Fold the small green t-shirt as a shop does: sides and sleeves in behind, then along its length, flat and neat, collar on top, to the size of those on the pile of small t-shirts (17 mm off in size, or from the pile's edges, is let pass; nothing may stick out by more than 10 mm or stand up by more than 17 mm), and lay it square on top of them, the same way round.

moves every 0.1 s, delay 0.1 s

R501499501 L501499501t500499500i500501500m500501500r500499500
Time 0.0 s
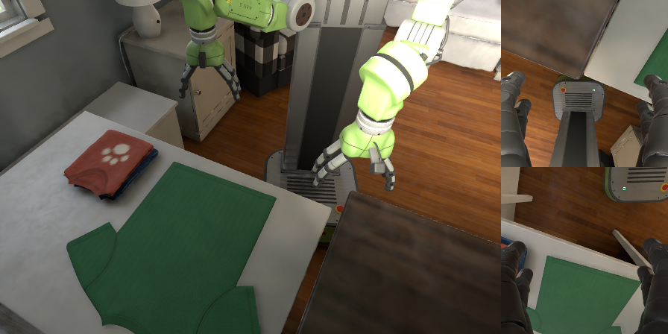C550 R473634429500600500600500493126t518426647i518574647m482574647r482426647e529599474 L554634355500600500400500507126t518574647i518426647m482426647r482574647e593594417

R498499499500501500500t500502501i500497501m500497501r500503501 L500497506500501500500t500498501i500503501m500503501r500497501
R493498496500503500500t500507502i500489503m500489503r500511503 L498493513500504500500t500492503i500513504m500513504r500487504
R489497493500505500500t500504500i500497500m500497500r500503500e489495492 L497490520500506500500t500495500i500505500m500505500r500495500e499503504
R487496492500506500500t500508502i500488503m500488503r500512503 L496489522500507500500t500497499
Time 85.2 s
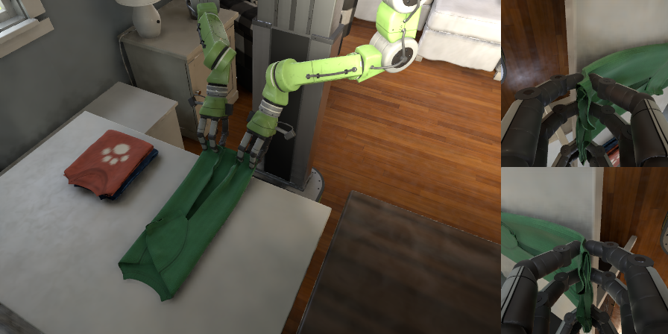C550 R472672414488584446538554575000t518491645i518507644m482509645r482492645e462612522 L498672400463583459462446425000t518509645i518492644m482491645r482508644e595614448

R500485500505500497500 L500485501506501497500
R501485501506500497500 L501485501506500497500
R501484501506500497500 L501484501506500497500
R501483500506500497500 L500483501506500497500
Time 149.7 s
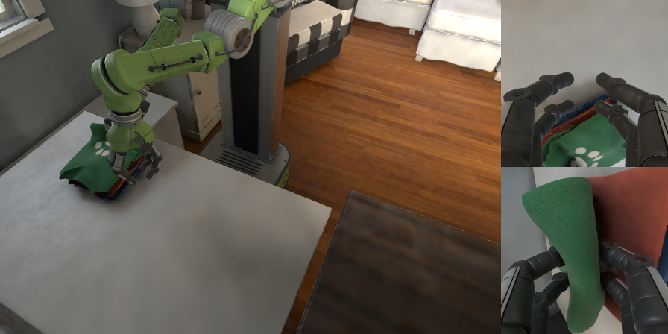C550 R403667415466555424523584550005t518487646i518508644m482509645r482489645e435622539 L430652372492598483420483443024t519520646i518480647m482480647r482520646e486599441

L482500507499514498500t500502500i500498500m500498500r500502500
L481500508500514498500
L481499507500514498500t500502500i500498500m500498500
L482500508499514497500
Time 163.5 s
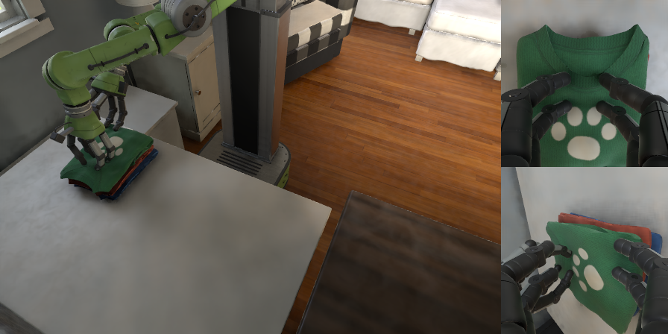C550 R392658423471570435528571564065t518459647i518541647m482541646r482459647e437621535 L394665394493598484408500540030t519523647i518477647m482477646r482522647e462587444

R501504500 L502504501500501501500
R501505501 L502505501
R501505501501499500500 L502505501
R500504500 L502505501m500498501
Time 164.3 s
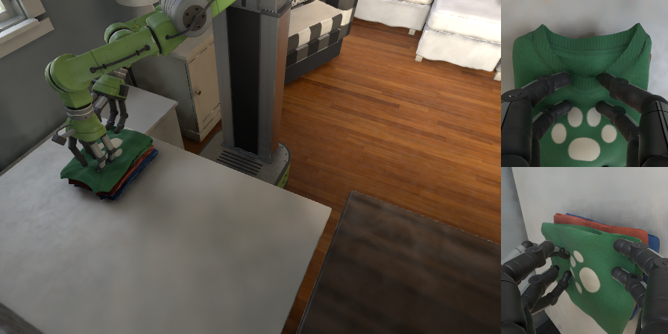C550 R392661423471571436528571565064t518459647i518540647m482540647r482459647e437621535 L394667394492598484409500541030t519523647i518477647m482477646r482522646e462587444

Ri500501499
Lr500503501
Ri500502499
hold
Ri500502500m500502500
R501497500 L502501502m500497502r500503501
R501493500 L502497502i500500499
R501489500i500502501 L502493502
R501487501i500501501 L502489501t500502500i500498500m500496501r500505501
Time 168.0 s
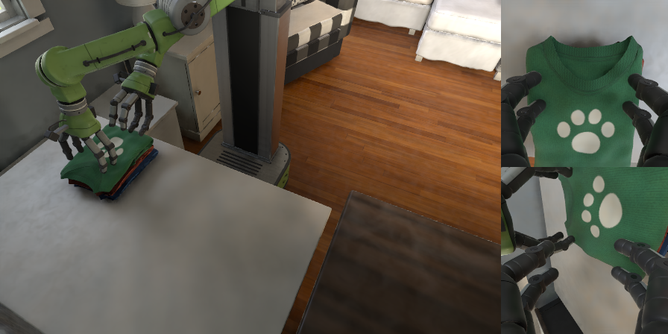C550 R416652413471561426522579557066t518459647i518541647m482541647r482459647e433621536 L393661392493599485409500541096t519556647i518444647m482445647r482556647e462584442

R503510500 L501506500
R502511500 L502506501
R501509500 L501505501
R501506500 L502506501
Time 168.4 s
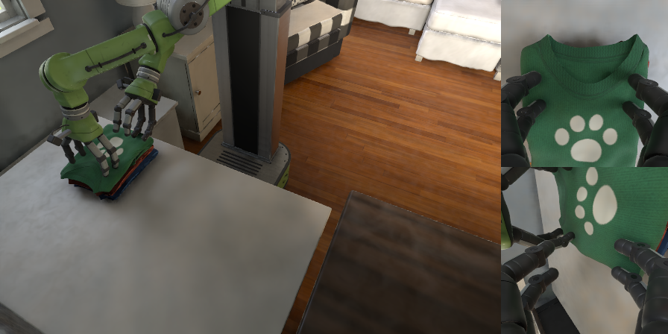C550 R417657412471561426522579557066t518459647i518541647m482541647r482459647e433621536 L394664392493599484409500541096t519556647i518444647m482445647r482556647e461584442

R501505501 L501505500
R501505501 L502505501
R501504501 L501503501
R501504500 L502504501
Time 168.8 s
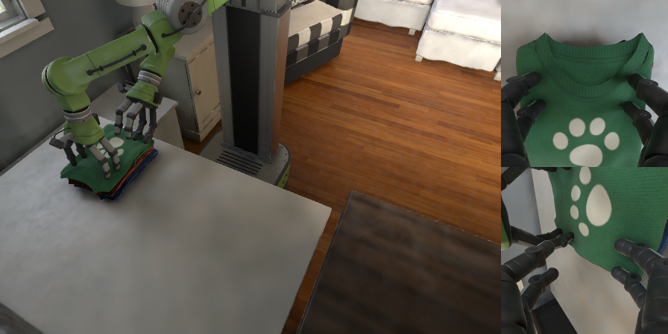C550 R417659412472561426522579557065t518459647i518541647m482540647r482459647e433622536 L393667392493599484409500541096t519556647i518444647m482444647r482556647e461584442

R501504500m500501500 L502504501
L502504500r500500499
Rm500503500
R500502500
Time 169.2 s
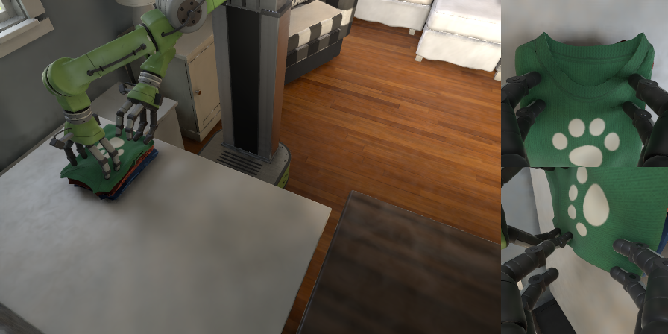C550 R417660412472561426522579557064t518459647i518540647m482539647r482459647e433622536 L393667392493599484409500541096t519556647i518444647m482444647r482556647e460583441

Ri500502500
Ri500503500m500504500
hold
Rm500505500 Lr500500501
Ri500503500 L501500500
hold
Ri500504500m500505500
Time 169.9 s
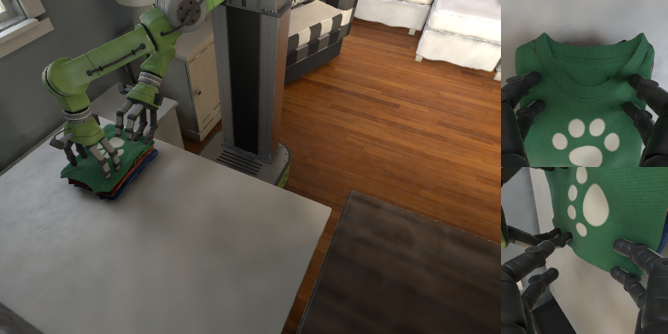C550 R417660412472561426522579557064t518459647i518540647m482540647r482459647e433622535 L393667392493599485409500541096t519556647i518444647m482444647r482556646e460582441

hold
hold
Rm500505500 L501499500
hold
Rm500506500
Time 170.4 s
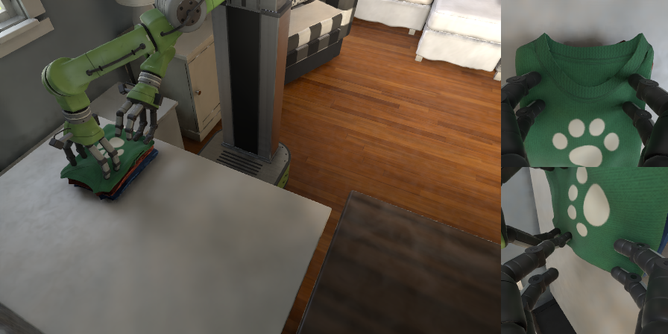C550 R417660412472561426522579557065t518459647i518541646m482540647r482459647e433622535 L393667392493599485409500541096t519556647i518444647m482444647r482556647e460582441

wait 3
Ri500504500
hold
Lt500502500i500498500m500498500r500503501
Rm500505499 L501502501r500503500
L501505502m500497499r500503500
Lt500502499i500497499m500495499r500505499
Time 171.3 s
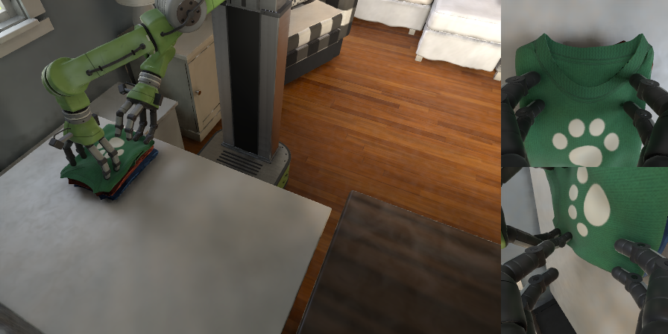C550 R417660412472561426522579557066t518459647i518541646m482541646r482459647e433622535 L393667392493599484409500541099t519558647i518443647m482443647r482557647e460583441

Ri500503500m500505500
Li500498500m500495500r500507500
Rm500505501 Lt500501500
Lr500506499
Lr500506499
Ri500503501 L502504502t500502500i500498500m500495500r500508499
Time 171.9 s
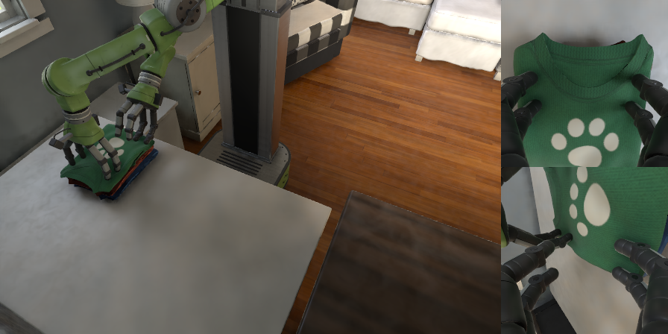C550 R417660412472561426522579557066t518459647i518541646m482542646r482459647e433622535 L393667392493599484409500541104t519560646i518440647m482440646r482559647e460582441

Rm500504501 L501504502r500508499
Lm500495500
Lr500503499
Lr500501499
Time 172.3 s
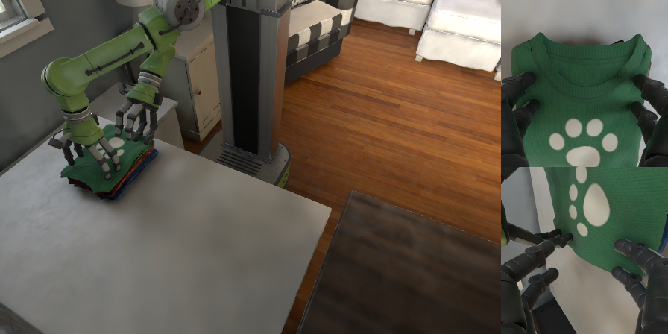C550 R417660412472561426522579557066t518459647i518541647m482541647r482459647e433622535 L392667392493599484409500541107t519562646i518438647m482437647r482566646e459581441

Ri500503500 Lr500500499
Lr500499500
Rm500504500 Lr500498500
Lr500497501
Lr500497501
R501499501 L503500500m500498500r500497501
R501495501 L503497500r500497501
R501490501 L503494500r500497501
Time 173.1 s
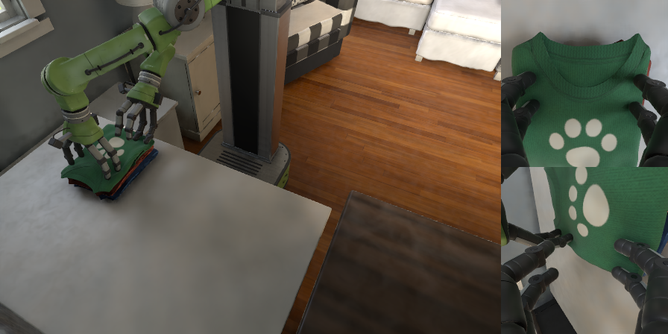C550 R417660412472562426522579557066t518459647i518541647m482542647r482459647e433622536 L393667392493599484409500541108t519562646i518438647m482437647r482564646e459582441

R501487501i500502499m500503499 L503491501r500497501
R501487502i500500499m500500499 L502487501r500499500
R501488503501501500500i500498500m500498500 L502486501t500499500i500501500m500501500r500499500
R499491504502501499500m500497500 L502485501t500497500i500503500m500504500r500497500
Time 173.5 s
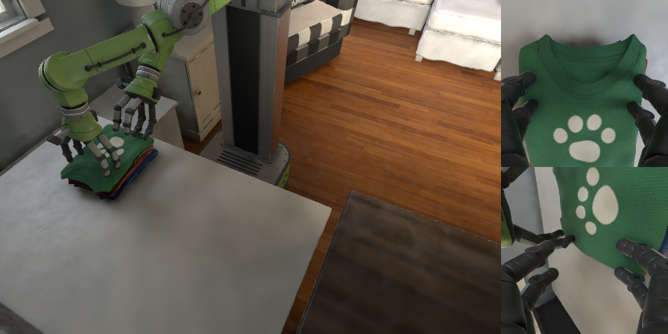C550 R417655413472561426522579557067t518459647i518543646m482544646r482459647e433621536 L393663392493599484409500541108t519562646i518438647m482435647r482561647e461584442

R497494504503501499500 L503485501t500495500i500504500m500505500r500496500
R493495505503502499500i500499500m500498500 L502485501i500505500m500505500r500496500
R490495507503502499500 L502485501i500505500m500505500r500496500
R487496508503502499500 L502485502t500498500i500505500m500505500r500496500
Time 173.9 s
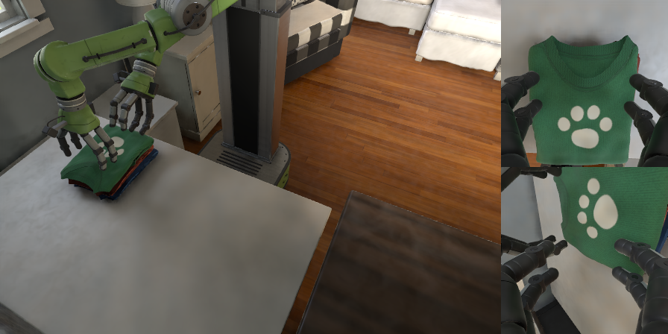C550 R414653415471565430525576560066t518459647i518541647m482542647r482459647e433621536 L393657392493599484409500541099t519557646i518443647m482441647r482558647e463585443

R486496509503502499500 L503486503t500497500i500505500m500506500r500496500
R485497509503501499500 L503487503t500492500i500505500m500505500r500496500
R485498509503501499500 L503488502t500492500i500505500m500505500r500496500
R486499508503501499500 L502490502t500498500i500504500m500505500r500495500
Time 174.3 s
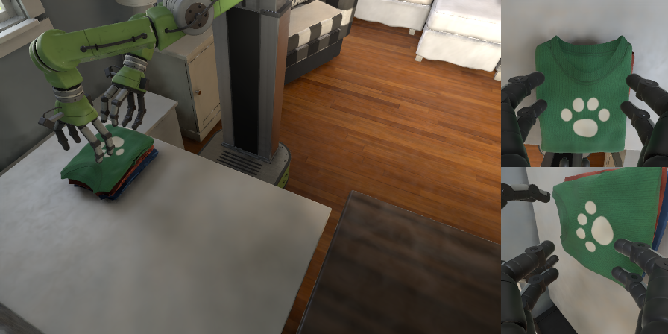C550 R408652419471568433527573563066t518459647i518541647m482541647r482459647e434620536 L394652393493598484409500541088t519552646i518448647m482447647r482553647e464585444

R488499507502501499500 L502492502t500500501i500503500m500505500r500495500
R493499505501501500500 L502494501t500499500
hold
Lt500497500i500507500m500507500r500494500
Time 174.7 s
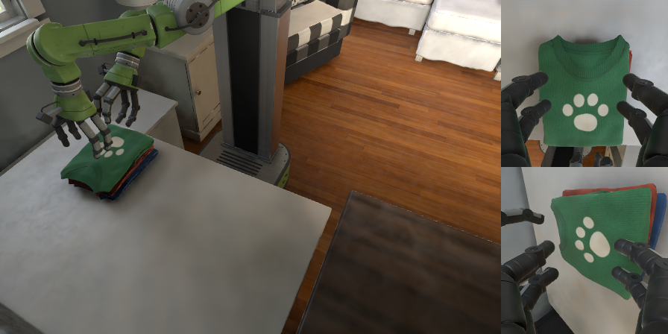C550 R404651421471570435529571564066t518459647i518541647m482541647r482459647e435620537 L394649394493599484409500541082t519550647i518451647m482452647r482548647e464585445

Lt500501500i500501500m500501500r500499500
Lt500498500i500505500m500505500r500495500
L501501501t499500500i500499500m500499500r500501500
R501500500499500501500 L501503501t500498500i500504500m500504500r500497500
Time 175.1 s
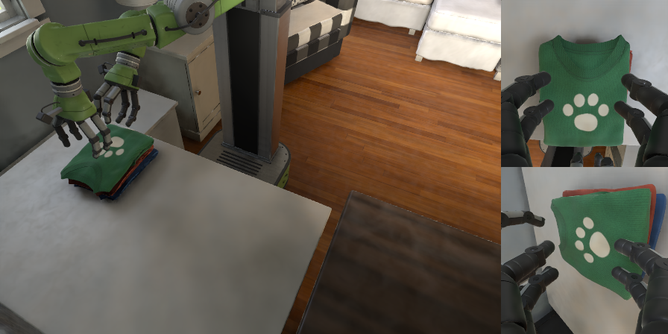C550 R404651421471570435529571564066t518459647i518541647m482541647r482459647e435620537 L394649393493599484409500541077t519548647i518455647m482455647r482545647e464585444

R501500499498500501500 L502504501501500500500t500490500i500515499m500515499r500485499
R502500499497500501500 L503505501t500496500i500504500m500504500r500496500
R503501499497499501500 L503507501501500500500t500493500i500505500m500505500r500495500
R503501499497499502500 L502508501501500500500t500494500i500503500m500503500r500496500
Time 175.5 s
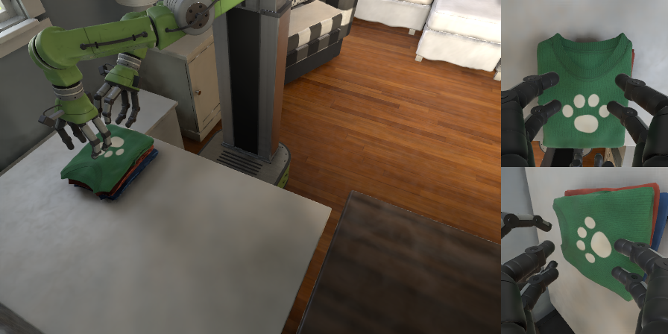C550 R404652420470568433528573562066t518459647i518541647m482541647r482459647e435620537 L395651394493599485409500541062t518542647i518463646m482464646r482537647e464585444

R502502499497499502500 L502507501502500500500t500488500i500505500m500505500r500495500
R502503499496500501500 L503508502502500499500t500488500i500506500m500506500r500494500
R501503499496500501500 L503509502t500488500i500510500m500510500r500491500
R502503499497499501500 L502508502501500500500t500488500i500512500m500512500r500488500
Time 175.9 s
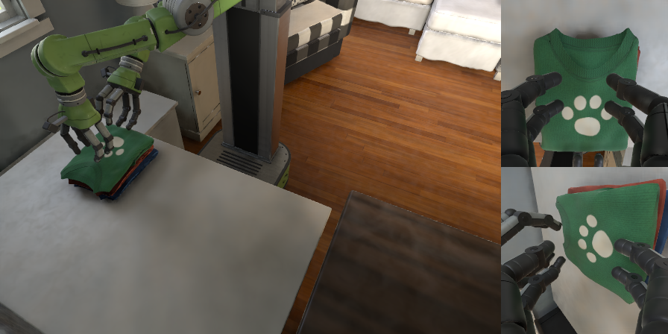C550 R404653420469564430526577559066t518459647i518541647m482541647r482459647e436620539 L395655394495599488409500541046t518530647i518468647m482468646r482532647e464585443

R501504499498499501500 L502507502501500500500t500488500i500512500m500512500r500488500
R501505499 L503506501501500500500t500494500i500512500m500512500r500488500
R501505499499500501500 L503506501501500499500t500494500i500510500m500510500r500490500
R501505499 L502505500t500495500i500505500m500505500r500495500
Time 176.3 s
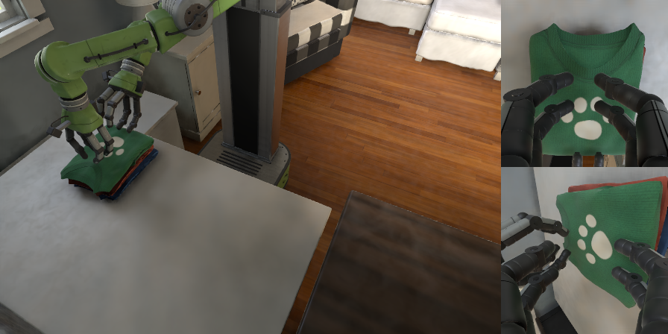C550 R404655419469562428524578557066t518459647i518541647m482541647r482459647e436620540 L396659395495599490409500541020t518518647i518482647m482482647r482519647e463585443

R501505499 L501506501t500497499i500503499m500503499r500497499
R501505500 L502509502t500491496i500512495m500512495r500488495
R502505501 L501510501t500498499i500502499m500502499r500497499
R501505501 L501510500t500494498i500508497m500508497r500492497
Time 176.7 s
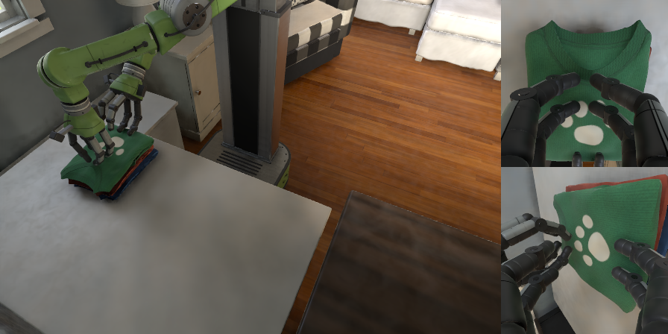C550 R404657418469562428524579557066t518459647i518541647m482541647r482459647e436621540 L396662395496599490409500541004t518511645i518490644m482490644r482510645e463585442

R501505500 L501508500t500493498i500510496m500510496r500489496
R501505500 L501507501r500490496
R501504501 L502506501t500499500i500501500m500502500r500498500
R501503501 L501504500t500501501i500499501m500500501r500501501
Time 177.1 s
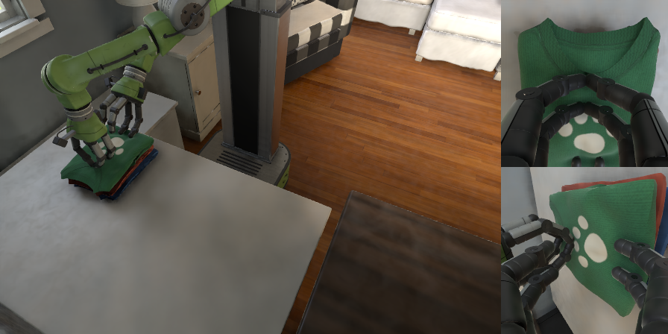C550 R404659418469562428524579557065t518459647i518541647m482541647r482459647e436621540 L396666395496599490409500541000t518507644i518495643m482494643r482506643e462585442

R501503501 L501503500t500501501i500498502m500498501r500502501
R501503500 L501502501t500501501i500497502m500498501r500502501
L502502501t500501501
Rm500501500 L502502501m500497502r500502502
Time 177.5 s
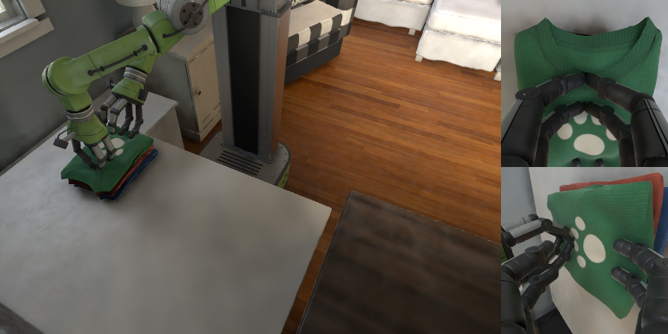C550 R404661418469562428524579557064t518459647i518540646m482540647r482459647e436621540 L396667395496599490409500541000t518508645i518493645m482493644r482508644e461584441

Ri500502500 Lt500501501
L502501501501500500500i500497502
Ri500503500
Rm500502500 Li500498501
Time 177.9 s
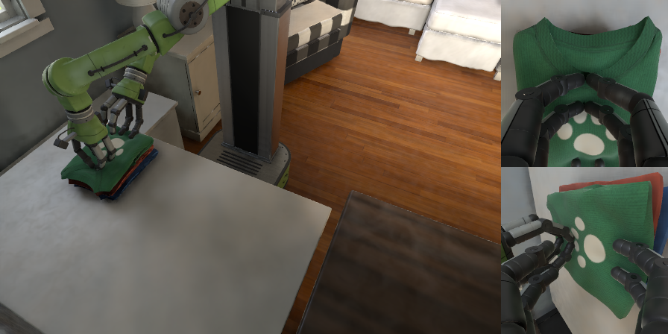C550 R404661418469562428524579557064t518459647i518539646m482540647r482459647e436621540 L396667395495599490409500541001t518509646i518492645m482492645r482507645e461584441

hold
Ri500504500
L501499500
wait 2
Ri500504501 Lm500498501
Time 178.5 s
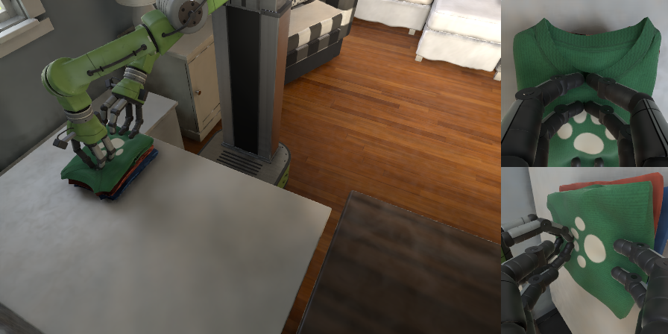C550 R404661418469562428524579557065t518459647i518540646m482541646r482459647e436621540 L396667394496599491409500541001t518509646i518491646m482492645r482508646e461583441

L502500501
Rm500502501 L501499500
hold
Ri500504500m500502500
hold
